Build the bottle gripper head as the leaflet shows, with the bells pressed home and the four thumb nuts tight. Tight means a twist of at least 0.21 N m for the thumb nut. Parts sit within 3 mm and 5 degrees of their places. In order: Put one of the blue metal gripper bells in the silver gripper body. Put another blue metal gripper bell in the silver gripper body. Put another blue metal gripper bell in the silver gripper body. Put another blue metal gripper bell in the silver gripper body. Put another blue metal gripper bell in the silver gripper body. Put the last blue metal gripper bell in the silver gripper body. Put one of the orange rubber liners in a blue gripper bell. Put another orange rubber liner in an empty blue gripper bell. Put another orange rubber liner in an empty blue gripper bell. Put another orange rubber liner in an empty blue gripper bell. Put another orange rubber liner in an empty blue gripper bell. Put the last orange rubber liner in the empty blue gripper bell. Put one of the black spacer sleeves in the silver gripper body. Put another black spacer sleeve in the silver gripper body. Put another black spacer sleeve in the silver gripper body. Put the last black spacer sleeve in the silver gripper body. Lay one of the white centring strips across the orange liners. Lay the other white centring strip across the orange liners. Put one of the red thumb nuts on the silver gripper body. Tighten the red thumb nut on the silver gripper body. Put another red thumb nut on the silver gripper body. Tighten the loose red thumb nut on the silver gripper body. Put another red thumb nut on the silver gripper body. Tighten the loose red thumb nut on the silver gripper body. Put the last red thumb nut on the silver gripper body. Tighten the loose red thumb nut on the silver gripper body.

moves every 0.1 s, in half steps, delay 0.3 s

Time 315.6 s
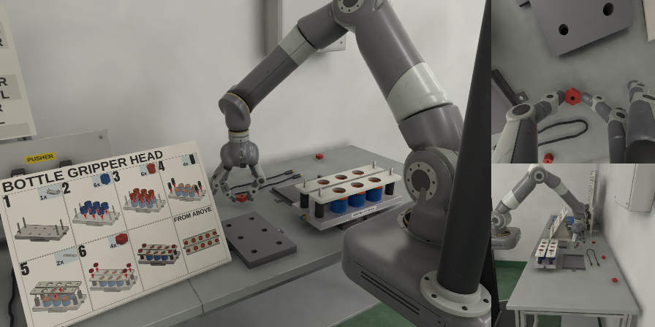C521 R494613500500600500400500494025t500474676i530604672m500523677r470595676e563487458

R531452486500474500500
R537450485500468500500i500496502
R539452482498468499500i500496502
R540456481498468499500
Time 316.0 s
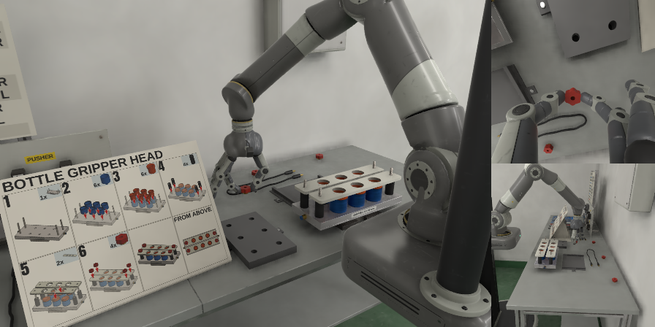C521 R499604498500600501402500481025t500474676i530598675m500523677r470595676e569481452

R539462479498466499500e539476467
R539468479498466499500
R539472479498466499500
R536476477498466499500
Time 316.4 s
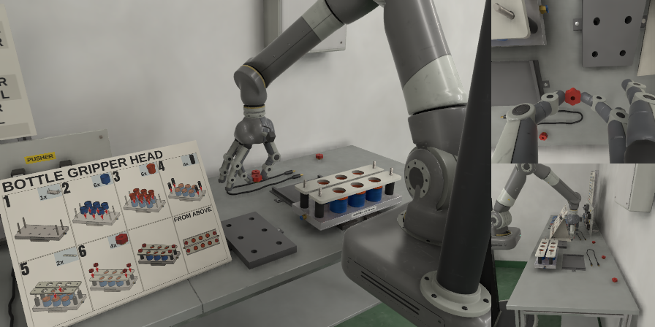C521 R507594493500600500410500456025t500474676i530595676m500523677r470595676e577475444

R534478479500466500500
R535480481500466500500
R536480480498466499500
R536480477498466499500
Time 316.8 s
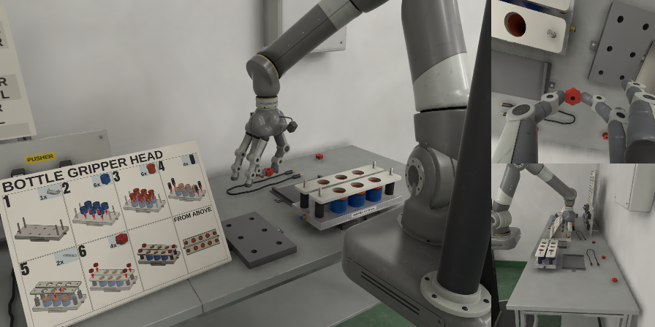C521 R516588489500600501425500434025t500474676i530595676m500523677r470595676e583470435

R536482480498466499500
R538484481498466499500
R536486480500466500500
R536490477500466500500
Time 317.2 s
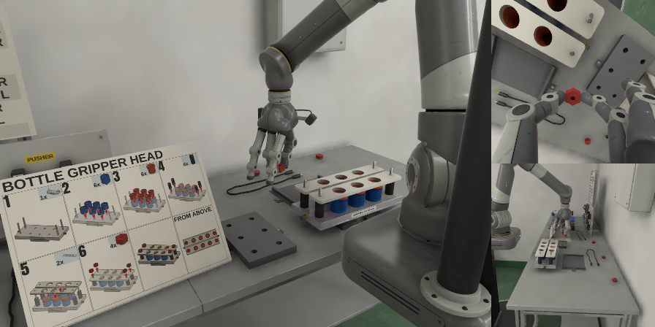C521 R524584484500600500445500416025t500474676i530595676m500523677r470595676e585467424

R534496476498466499500
R533502477498468499500
R529504482500472500500
R523506483500476500500
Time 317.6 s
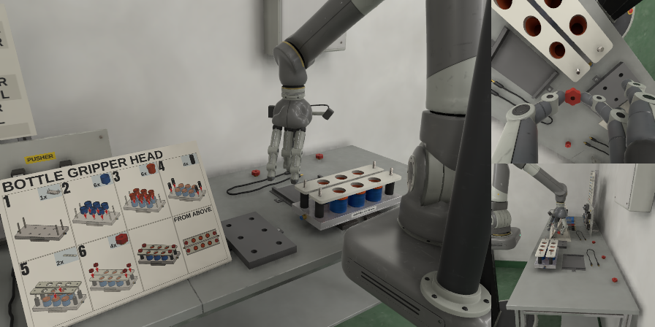C521 R531582479500600500469500405025t500474676i530595676m500523677r470595676e584464411

R517510488498484499500
R512514494498492499500
R508512496
R504508498
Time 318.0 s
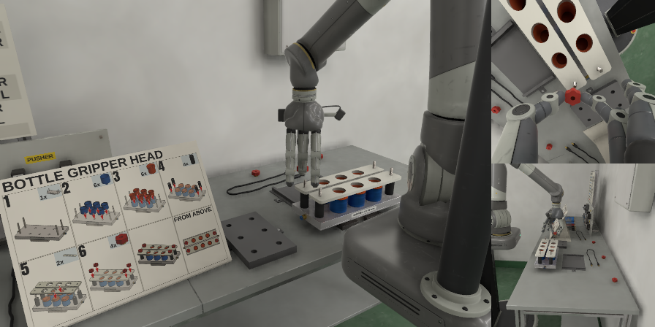C521 R537584476500600500487500401025t500474676i530595676m500523677r470595676e582464404

R500506500
hold
hold
hold
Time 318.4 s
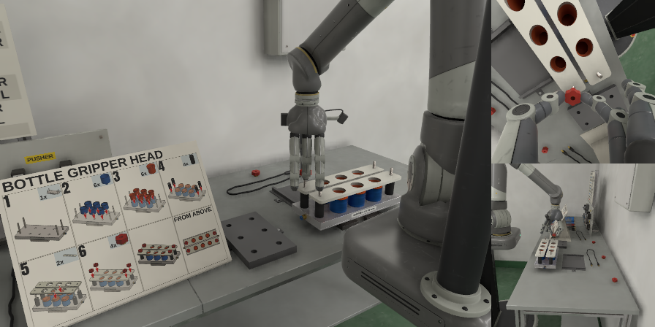C521 R538586475500600500488500401025t500474676i530595676m500523677r470595676e583464405

R500500500
R502502501
R500504500
R501504498
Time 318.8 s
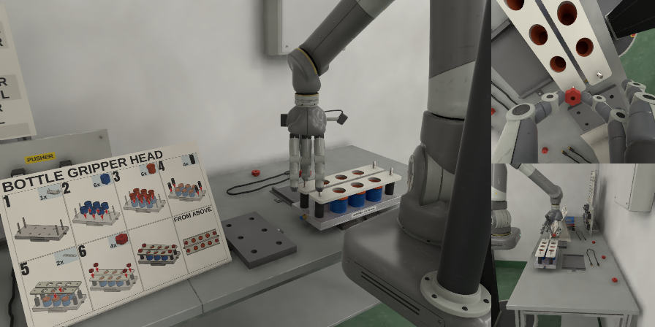C521 R538586475500600500488500401025t500474676i530595676m500523677r470595676e583464405

hold
hold
R500500500
hold
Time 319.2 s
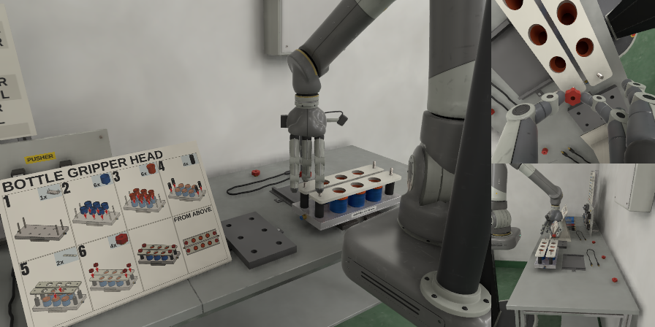C521 R538587475500600500488500401025t500474676i530595676m500523677r470595676e583464406

hold
R498502499
hold
R500502500
R500502500
R501504498
R501504498
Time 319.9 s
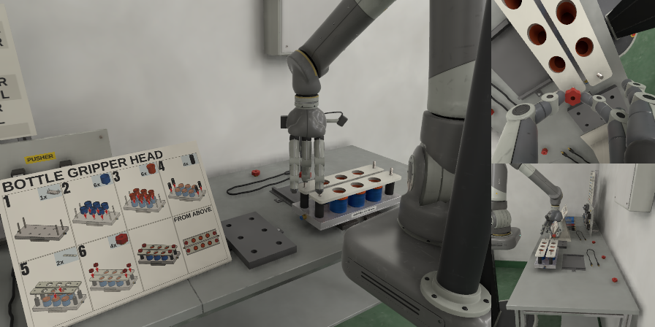C521 R538587475500600500488500401025t500474676i530595676m500523677r470595676e583464406

R500504500
hold
hold
hold
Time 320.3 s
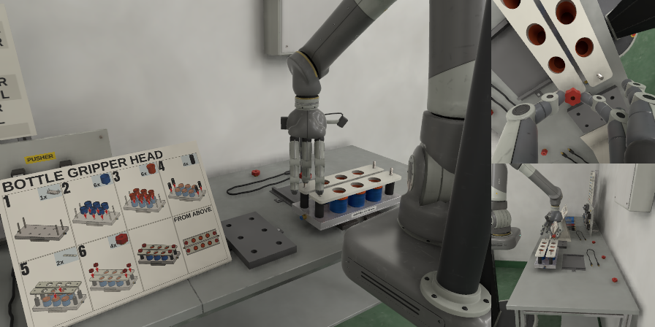C521 R538588475500600500488500401025t500474676i530595676m500523677r470595676e583464407

R502502501
R502506501
hold
hold
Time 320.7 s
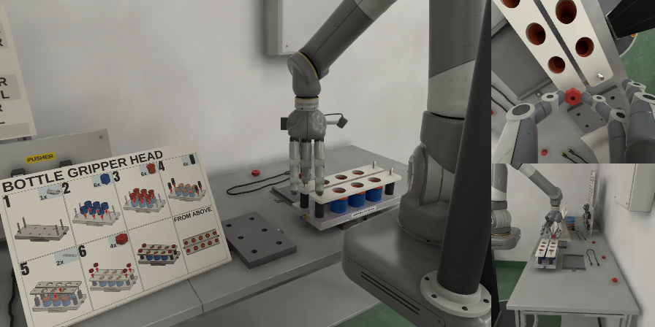C521 R538588475500600500488500401025t500474676i530595676m500523677r470595676e583464407

hold
R500502500
R500504500
hold
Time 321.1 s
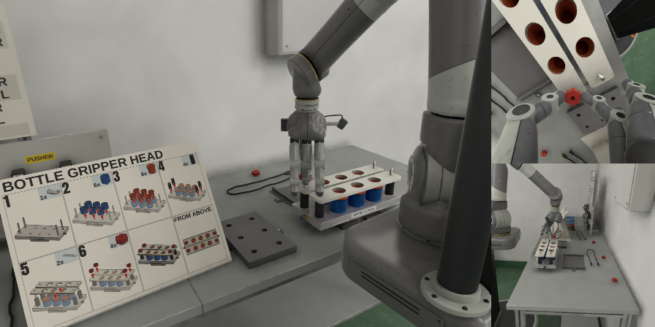C521 R538589475500600500488500401025t500474676i530595676m500523677r470595676e583464407

hold
hold
R500502500
R499504502
